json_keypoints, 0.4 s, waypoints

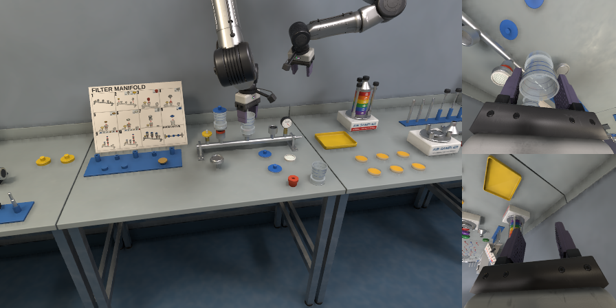R -10 -209 344, 9 -41 -91, 98 21 0, 53. L 22 96 220, -1 0 -100, -10 100 0, 56. Base. Camera -734 921 732, 61 -59 -52, -70 -71 -1
{"right": {"points": [-20.8, -159.6, 452.9, -46.1, -216.8, 344.1, 25.7, -201.4, 344.1]}, "left": {"points": [22.4, 96.1, 340.5, 18.0, 133.5, 220.3, 25.4, 57.5, 220.6]}, "base": [0.0, 0.0, 0.000]}

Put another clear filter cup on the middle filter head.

{"right": {"points": [-20.5, -159.8, 453.1, -45.8, -217.0, 344.3, 26.0, -201.6, 344.3]}, "left": {"points": [73.1, 33.3, 354.5, 70.1, 66.2, 234.5, 76.6, 0.1, 234.6]}, "base": [0.2, 0.4, 0.000]}
